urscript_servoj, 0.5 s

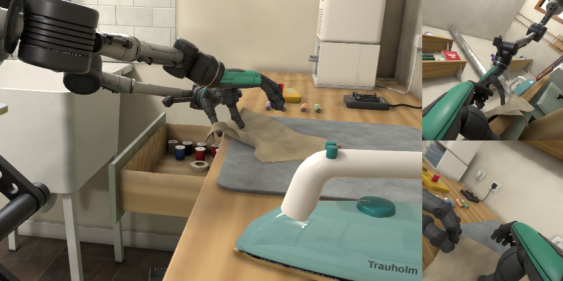R joints 85 -16 -99 59 -163 49 -98, 569 289 215, 41 21 -89, 79 41 46, 73, tips 14 3 124, 21 91 126, 4 91 125, -12 91 122, -27 92 108. L joints 17 41 7 58 139 -90 -104, 481 367 182, 44 -77 -46, -17 43 -89, 89, tips 15 5 125, 21 -99 126, 4 -99 126, -12 -99 121, -27 -97 106. Torso joints 242. Camera 607 -720 471, -13 94 -31, 99 15 3
servoj([1.4759, -0.2781, -1.7310, 1.0278, -2.8420, 0.8480, -1.7161]) # right
rq_move(61) # right
set_thumb([0.014, 0.003, 0.124]) # right
set_index([0.021, 0.091, 0.126]) # right
set_middle([0.004, 0.091, 0.125]) # right
set_ring([-0.012, 0.091, 0.122]) # right
set_little([-0.027, 0.092, 0.108]) # right
servoj([0.3015, 0.7172, 0.1177, 1.0100, 2.4253, -1.5731, -1.8171]) # left
rq_move(19) # left
set_thumb([0.015, 0.005, 0.125]) # left
set_index([0.021, -0.099, 0.126]) # left
set_middle([0.004, -0.099, 0.126]) # left
set_ring([-0.012, -0.099, 0.121]) # left
set_little([-0.027, -0.097, 0.106]) # left
set_torso([0.242])

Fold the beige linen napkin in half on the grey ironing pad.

servoj([1.4644, -0.3582, -1.7311, 0.8725, -2.8212, 0.7751, -1.7463]) # right
rq_move(60) # right
set_thumb([0.016, 0.002, 0.125]) # right
set_ring([-0.012, 0.092, 0.122]) # right
set_little([-0.028, 0.093, 0.108]) # right
servoj([0.3057, 0.7170, 0.1159, 1.0050, 2.4245, -1.5747, -1.8173]) # left
rq_move(18) # left
set_thumb([0.015, 0.005, 0.124]) # left
set_ring([-0.013, -0.099, 0.121]) # left
set_little([-0.028, -0.097, 0.106]) # left
